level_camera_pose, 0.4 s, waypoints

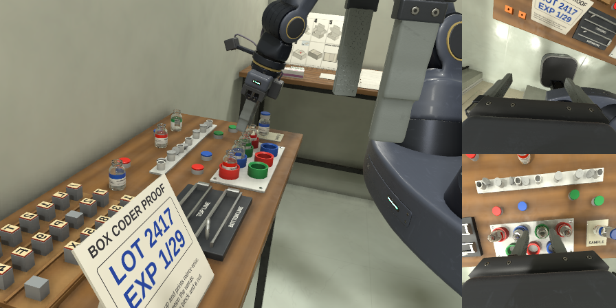R 54 268 831, -24 97 7, 27 0 96, 42. L 109 70 301, 0 100 0, 4 0 100, 110. Camera 353, 3 38 92, 100 -9 0
R513567458476597507527500596042 L527517325500600500504500600110

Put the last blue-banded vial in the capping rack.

R482564432489599503528500596042 L527518325
